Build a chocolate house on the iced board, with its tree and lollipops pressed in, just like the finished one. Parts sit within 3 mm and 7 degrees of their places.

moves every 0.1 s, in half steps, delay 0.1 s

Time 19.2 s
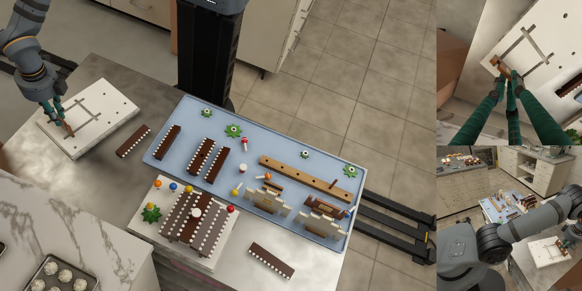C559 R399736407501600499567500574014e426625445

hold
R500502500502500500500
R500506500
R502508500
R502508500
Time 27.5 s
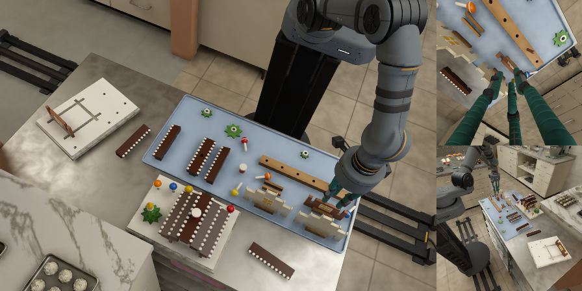C559 R600724346500600500541500591030e591607386

hold
hold
hold
hold
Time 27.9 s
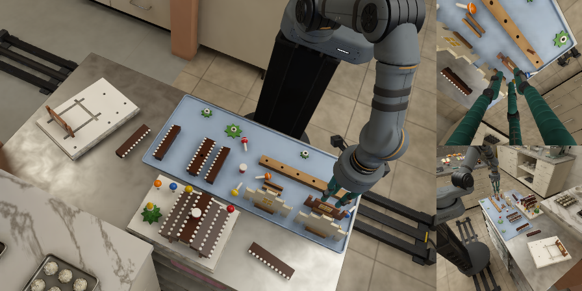C559 R599724346500600500541500591030e591607386

hold
hold
R500510500
R500522500
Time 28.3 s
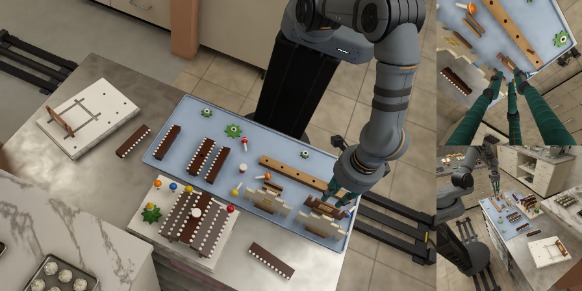C559 R599724346500600500541500591030e591608386

R500534500
R502540498
R502542500
R502542500
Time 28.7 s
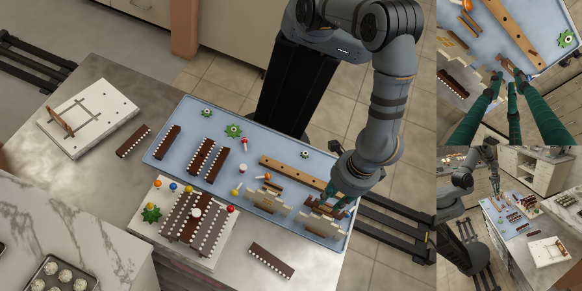C559 R599731346500600500541500591030e592612383

R502536500
R502526500
R502512500500500502500
hold
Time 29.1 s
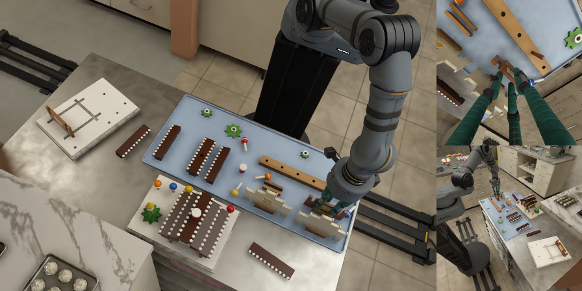C559 R600739346500600500541500591030e593617380

hold
hold
R500500500500500500479
hold
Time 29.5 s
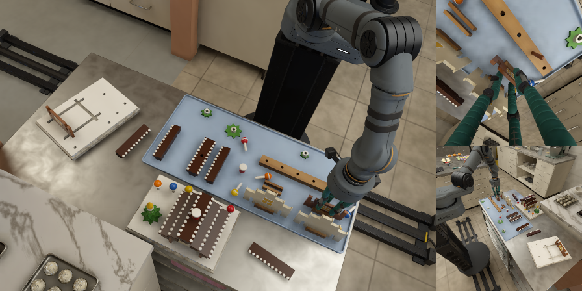C559 R600739346499600500541500591030e593617380

hold
hold
hold
hold
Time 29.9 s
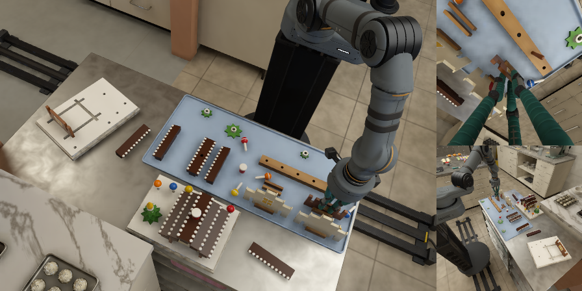C559 R600739346499600500541500591015e593617380

R500500500500500500494
hold
hold
hold
hold
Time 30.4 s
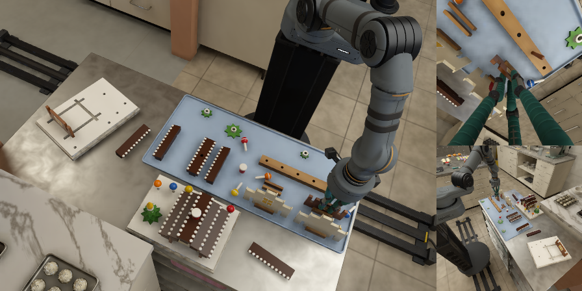C559 R600739346499600500541500591014e593617380

hold
hold
hold
hold
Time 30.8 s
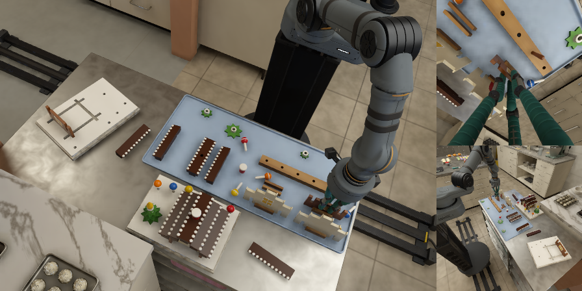C559 R600739346499600500541500591014e593617380

hold
hold
hold
hold
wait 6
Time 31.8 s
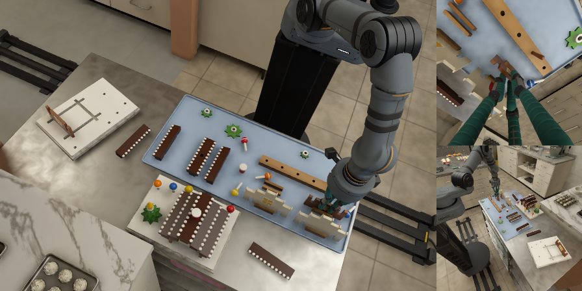C559 R600739346499600500541500591014e593617380

hold
hold
hold
hold
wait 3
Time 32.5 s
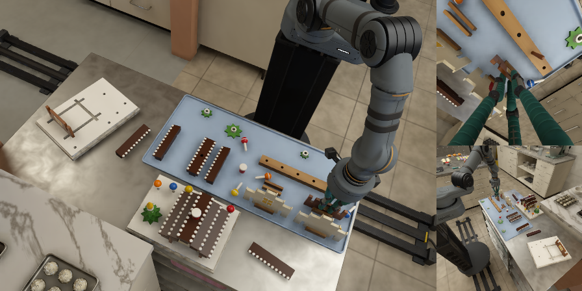C559 R600739346499600500541500591014e593617380

hold
R498490500
R498478500
R498458500
